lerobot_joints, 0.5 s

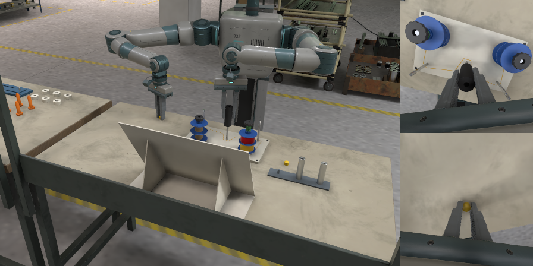R joints 71 75 -82 135 -101 86 -85, 405 -371 15, 0 0 -100, -57 -82 0, 17. L joints 94 12 -88 99 -86 92 -81, 549 -35 129, 0 0 -100, 21 -98 0, 29. Torso joints 680. Base. Camera 1898 99 787, -86 -16 -48, -20 98 2
{"right_j1.pos": 71.4, "right_j2.pos": 74.9, "right_j3.pos": -82.2, "right_j4.pos": 135.0, "right_j5.pos": -100.6, "right_j6.pos": 86.2, "right_j7.pos": -85.2, "right_grip.pos": 13, "left_j1.pos": 93.7, "left_j2.pos": 12.5, "left_j3.pos": -87.7, "left_j4.pos": 99.5, "left_j5.pos": -86.3, "left_j6.pos": 92.4, "left_j7.pos": -80.8, "left_grip.pos": 23, "t1.pos": 680.1, "forward.pos": 0.0, "left.pos": 0.0, "turn_left.pos": 0.0}

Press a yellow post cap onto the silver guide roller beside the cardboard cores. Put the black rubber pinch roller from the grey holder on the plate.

{"right_j1.pos": 71.4, "right_j2.pos": 74.9, "right_j3.pos": -82.2, "right_j4.pos": 135.0, "right_j5.pos": -100.6, "right_j6.pos": 86.2, "right_j7.pos": -85.2, "right_grip.pos": 8, "left_j1.pos": 89.5, "left_j2.pos": 12.6, "left_j3.pos": -90.5, "left_j4.pos": 100.0, "left_j5.pos": -90.9, "left_j6.pos": 89.4, "left_j7.pos": -80.5, "left_grip.pos": 15, "t1.pos": 680.1, "forward.pos": -0.1, "left.pos": 0.1, "turn_left.pos": 0.0}
